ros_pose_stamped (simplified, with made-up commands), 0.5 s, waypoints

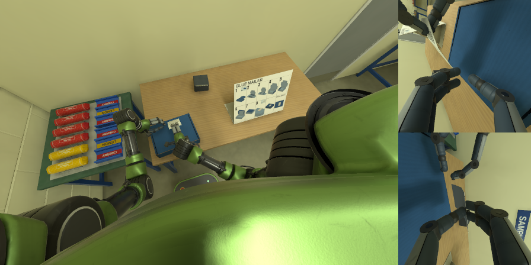R 464 12 193, 95 6 -30, 30 3 95, 0, tips 0 -5 142, 12 7 145, -12 7 145. L 524 93 143, 13 -79 -60, -24 56 -79, 13, tips 0 15 145, 12 -16 146, -12 -14 146. Base. Camera 89 -17 893, 39 -12 -91, -30 -95 0
right_pose: {position: {x: 0.4636, y: 0.0116, z: 0.1930}, orientation: {x: 0.550, y: 0.592, z: 0.430, w: 0.403}}
right_gripper: {position: 0.0000}
right_thumb: {thumb_x: 0.0000, thumb_y: -0.0048, thumb_z: 0.1423}
right_index: {index_x: 0.0115, index_y: 0.0068, index_z: 0.1448}
right_middle: {middle_x: -0.0115, middle_y: 0.0071, middle_z: 0.1448}
left_pose: {position: {x: 0.5240, y: 0.0928, z: 0.1432}, orientation: {x: -0.135, y: 0.884, z: -0.448, w: 0.004}}
left_gripper: {position: 0.0132}
left_thumb: {thumb_x: 0.0000, thumb_y: 0.0153, thumb_z: 0.1450}
left_index: {index_x: 0.0115, index_y: -0.0157, index_z: 0.1459}
left_middle: {middle_x: -0.0115, middle_y: -0.0144, middle_z: 0.1461}
base: {forward: 0.0000, left: 0.0000, turn_left: 0.000}

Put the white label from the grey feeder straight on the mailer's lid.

right_pose: {position: {x: 0.4595, y: 0.0155, z: 0.1926}, orientation: {x: 0.548, y: 0.593, z: 0.431, w: 0.402}}
right_thumb: {thumb_x: 0.0000, thumb_y: 0.0092, thumb_z: 0.1353}
right_index: {index_x: 0.0115, index_y: -0.0081, index_z: 0.1379}
right_middle: {middle_x: -0.0115, middle_y: -0.0079, middle_z: 0.1377}
left_pose: {position: {x: 0.5229, y: 0.0933, z: 0.1431}, orientation: {x: -0.136, y: 0.881, z: -0.453, w: 0.003}}
left_gripper: {position: 0.0145}
left_thumb: {thumb_x: 0.0000, thumb_y: 0.0162, thumb_z: 0.1460}
left_index: {index_x: 0.0115, index_y: -0.0154, index_z: 0.1469}
left_middle: {middle_x: -0.0115, middle_y: -0.0154, middle_z: 0.1471}
base: {forward: -0.0001, left: 0.0000, turn_left: 0.000}
